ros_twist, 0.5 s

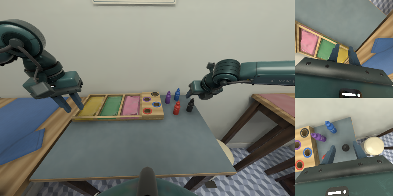R 516 -235 105, 56 0 -83, 1 -100 0, 55. L 369 254 163, 10 0 -99, -30 95 -3, 29. Base. Head 0 37. Camera 116 0 396, 80 0 -60, 0 -100 0

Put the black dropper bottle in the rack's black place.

right_twist: {linear: {x: 0.003, y: 0.000, z: -0.075}, angular: {x: 0.00, y: 0.00, z: 0.00}}
right_gripper: {position: 0.046}
left_twist: {linear: {x: 0.000, y: 0.000, z: 0.000}, angular: {x: 0.00, y: 0.00, z: 0.00}}
left_gripper: {position: 0.029}
cmd_vel: {linear: {x: 0.000, y: 0.000}, angular: {z: 0.000}}
head: {pan: 0.00, tilt: 0.00}
